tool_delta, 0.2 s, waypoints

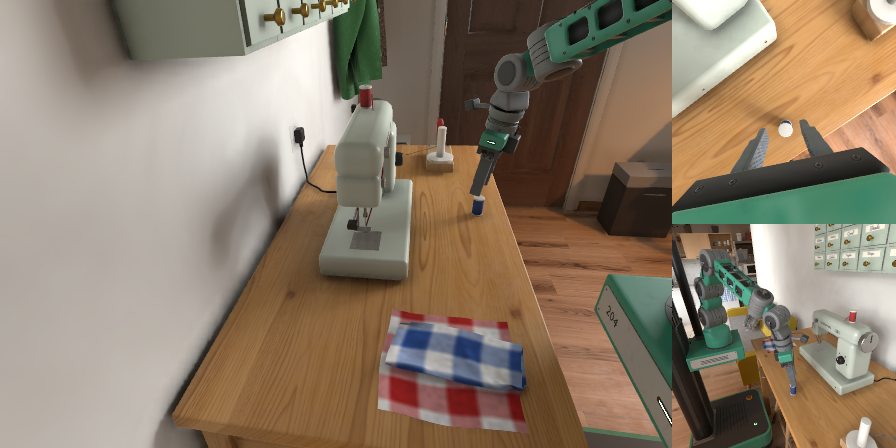R 320 429 840, -15 98 9, 55 0 84, 54. Camera 511, -3 52 85, 100 6 0

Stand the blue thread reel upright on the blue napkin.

R496504527500500500500
